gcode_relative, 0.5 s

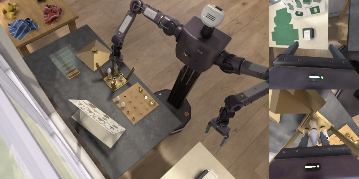R 332 -511 140, 16 11 -98, -54 84 0, 40. L 449 424 398, 41 22 -88, -27 -90 -35, 110. Base. Camera 1126 221 1725, -40 -26 -88, -64 77 7

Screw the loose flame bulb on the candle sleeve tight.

T1 G91 G1 X1.9 Y0.0 Z0.1 A0.1 B0.3 C50.4 S28.2
